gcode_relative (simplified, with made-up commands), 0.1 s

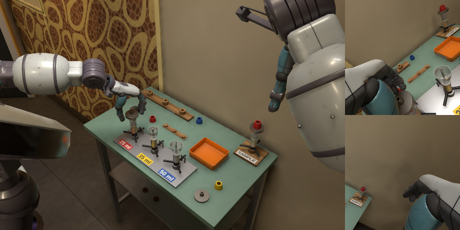R 678 -143 545, 0 0 -100, 100 0 0, 119, tips 21 -13 152, 30 130 154, 6 130 155. L 614 465 154, -2 -2 -100, -100 6 1, 64, tips 21 -15 154, 34 -100 155, 9 -100 155. Base. Camera 120 -386 934, 50 59 -63, 75 -66 -2

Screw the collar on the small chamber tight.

T2 G91 G1 X0.0 Y0.0 Z0.0 A-0.2 B-0.1 C8.3 S64.9
